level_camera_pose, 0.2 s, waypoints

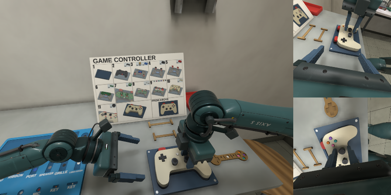R 127 392 221, 0 100 0, 17 0 -99, 32. L -29 384 220, 85 50 14, 16 0 -99, 110. Base. Head 0 36. Camera 447, 0 58 81, 100 0 0
R532598305500600500517500401032 L493596305585550514516500401110 B500500500 E500500

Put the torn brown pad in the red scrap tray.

R532596305
